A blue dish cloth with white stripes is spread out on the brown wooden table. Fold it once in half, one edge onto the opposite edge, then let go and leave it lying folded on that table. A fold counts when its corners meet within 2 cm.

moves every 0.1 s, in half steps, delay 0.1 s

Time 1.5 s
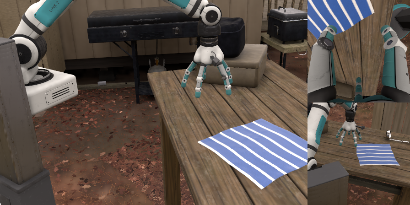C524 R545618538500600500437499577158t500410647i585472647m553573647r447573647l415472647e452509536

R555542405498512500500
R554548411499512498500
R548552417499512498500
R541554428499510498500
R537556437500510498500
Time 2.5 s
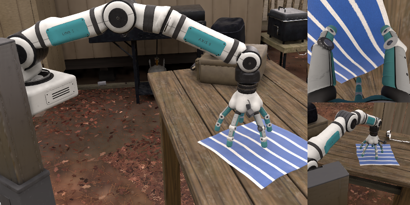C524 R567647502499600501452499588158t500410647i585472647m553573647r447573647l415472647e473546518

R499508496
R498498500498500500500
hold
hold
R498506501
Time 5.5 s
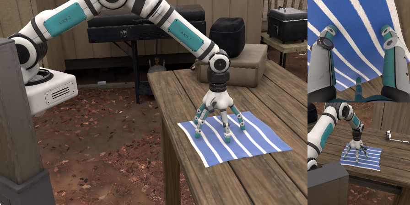C524 R549654529500600500479500598158t500410646i586472647m553573647r447573647l414472646e467530530

R480502522502506500500
R487502511502504500500
Rt500502501
Rm500501500l501500500
hold
R496500501i499500500
R496488501502504500500t500502501l500499501
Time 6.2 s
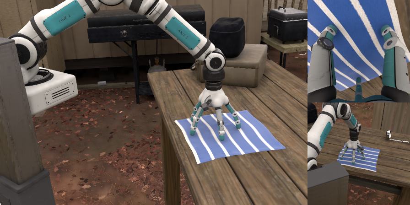C524 R546654532500600500483500598158t500410647i586473647m553573647r447573647l415473646e466528532

R496474499502506500500i499500500
R496462493502506500500t500500501m500499500
R493460488500508500500t500498499i501500500
R493466486500508500500l500501500
R493476486500506500500
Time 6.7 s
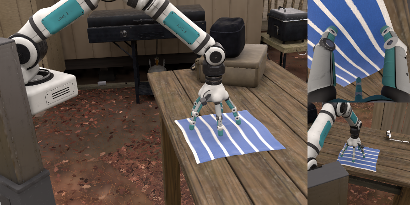C524 R546647531500600501488499599158t500411648i585473647m553573647r447573647l414472647e464524532

R496486491
hold
hold
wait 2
R494496500
R494494500
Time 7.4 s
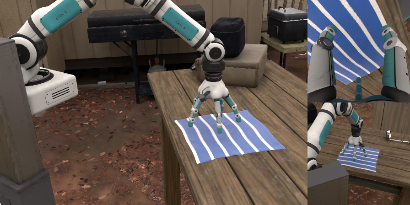C524 R545644529500600501490499600158t500410646i586473647m553573647r447573647l414472647e462522531

hold
hold
hold
Ri501499499l499499499
Ri508497496l491497496
Ri516494491l483494490
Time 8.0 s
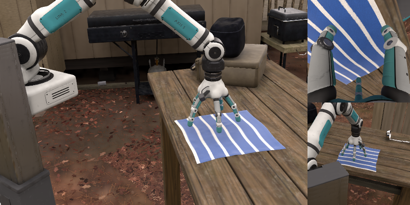C524 R545644529500600501490499600158t500410646i588472646m553573647r447573647l412471646e462522531

Ri521493487l484495490
Ri516495489l487496491
Ri512496491l488496491
Ri507498494
Rl494498495
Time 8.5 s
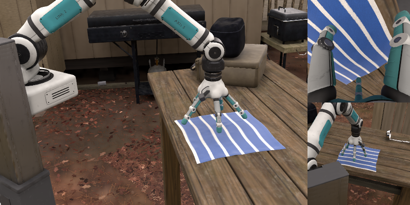C524 R545644529500600501490499600158t500410646i610464631m553573647r447573647l391465633e462522531

hold
R495498497500504500500t500503500m498497500r502497500
R494498490498512500500t500507500m496495500r504494500
R493496486499522498500t500510500m494493500r506493500
R492496482500530498500t500510500m494492500r506492500
